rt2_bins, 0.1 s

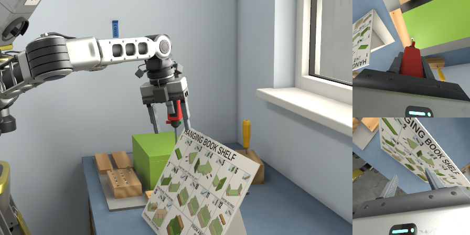R 483 -330 308, 17 0 -98, 86 -49 15, 72. L 568 -8 288, 16 -8 -98, 50 87 1, 42. Base. Camera 186 -1546 613, 24 95 -22, 97 -25 -3

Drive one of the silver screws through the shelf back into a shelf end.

0 128 128 128 128 128 128 89 128 128 128 128 128 128 182 128 128 128
